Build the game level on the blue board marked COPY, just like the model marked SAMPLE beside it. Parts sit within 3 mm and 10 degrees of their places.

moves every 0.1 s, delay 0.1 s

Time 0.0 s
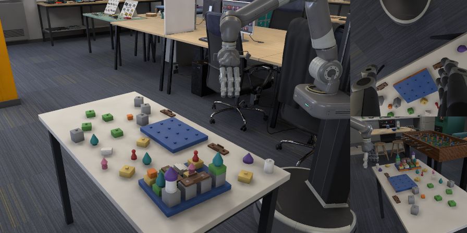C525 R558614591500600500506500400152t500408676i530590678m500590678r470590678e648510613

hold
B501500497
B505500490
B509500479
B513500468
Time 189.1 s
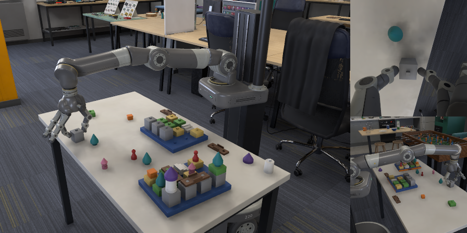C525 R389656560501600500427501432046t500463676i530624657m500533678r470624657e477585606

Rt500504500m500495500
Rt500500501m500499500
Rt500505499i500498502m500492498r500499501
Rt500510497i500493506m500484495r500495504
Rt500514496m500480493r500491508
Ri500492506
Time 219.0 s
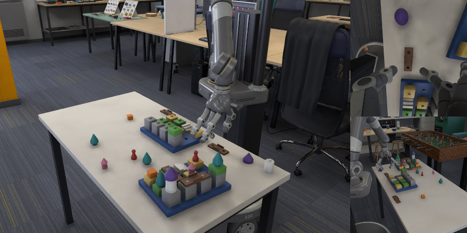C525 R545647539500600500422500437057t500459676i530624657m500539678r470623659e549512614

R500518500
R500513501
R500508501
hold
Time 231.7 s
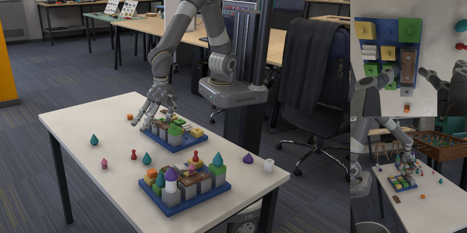C525 R484644561500600500420500440050t500462676i530617664m500536678r470621660e533513621

Ri500505496
R500496501i500505495
R500490501
R500486504i500504496
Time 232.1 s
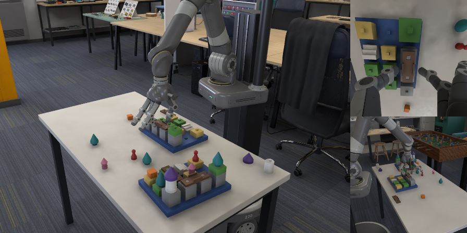C525 R484643562500600500420500440050t500462676i530621660m500536678r470622660e533513622

R500485508
R501486515
R502488523500500499500
R503493530
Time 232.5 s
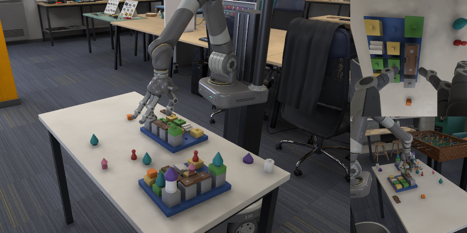C525 R485637567500600500420500439050t500462676i530621660m500536678r470622660e537510626

R503497534i500505496
R503499538
R503500542i500503497
R503501544500499500500
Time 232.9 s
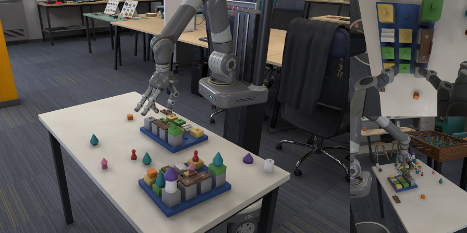C525 R486635582501600499420500439050t500462676i530625657m500536678r470622660e544507634

R503501545
R504500546501499500500
R504499546
R504499546
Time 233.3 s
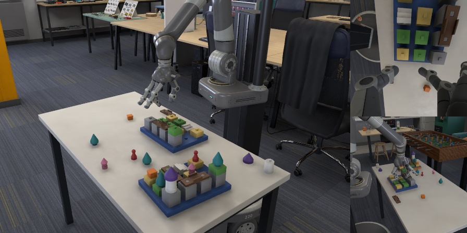C525 R488635603500600499422500438050t500462676i530625657m500536678r470622660e552505643

R504500545
R503501545501499500500
R503503543
R502511536501499499500
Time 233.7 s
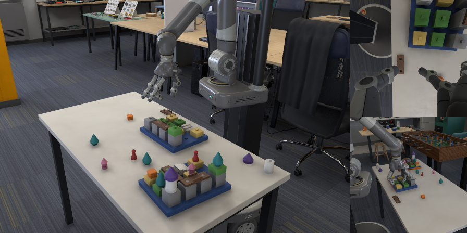C525 R489636623500600499422499437050t500462676i530625657m500536678r470622660e561504649

R502520528
R501526517
R501526507
R500523502
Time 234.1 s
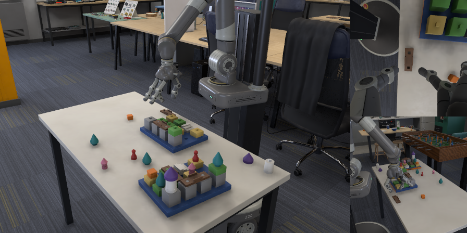C525 R490645633502600499423501437050t500462676i530625657m500536678r470622660e558504649

R500520500
R500515500
R501512500
R501507500
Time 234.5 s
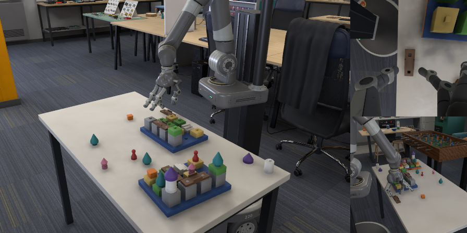C525 R490653633501600500422501437050t500462676i530625657m500536678r470622660e549505646

hold
hold
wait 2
R500501500
R499503500
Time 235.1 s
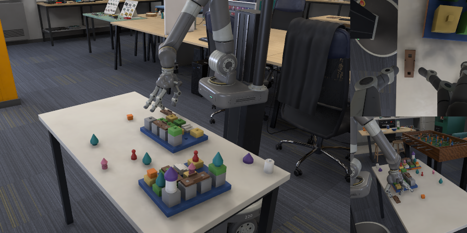C525 R490654633501600500423501437050t500462676i530625657m500536678r470622660e547506645

R499504500
R499505499
R499506499500499500500
R498506499
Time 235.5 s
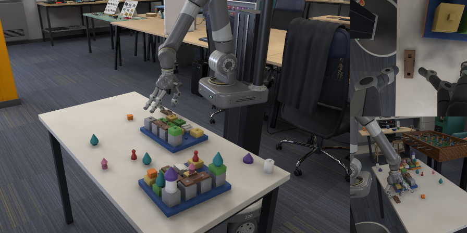C525 R490656633501600500423501437050t500462676i530625657m500536678r470622660e545506644

R498505499
R499505500
R500506500
R500506500
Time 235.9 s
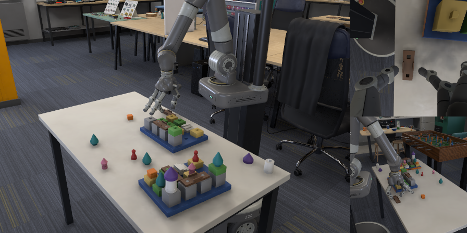C525 R489658633501600500423501436050t500462676i530625657m500536678r470622660e542507643

R500505500
R500505500
R500504500
R499503500
